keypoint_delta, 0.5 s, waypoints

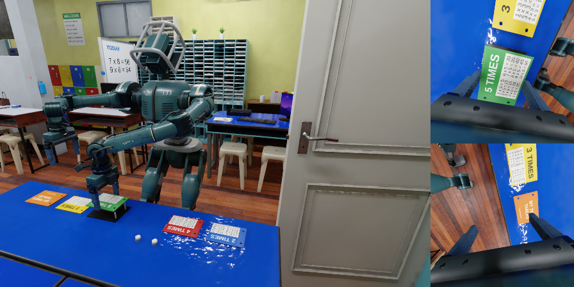R -655 379 869, 0 100 0, -25 0 -97, 110. L -409 484 704, 0 100 0, 26 0 96, 89. Base. Camera 540, 0 33 94, 100 -1 0

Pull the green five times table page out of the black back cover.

L614500471499500496504502507
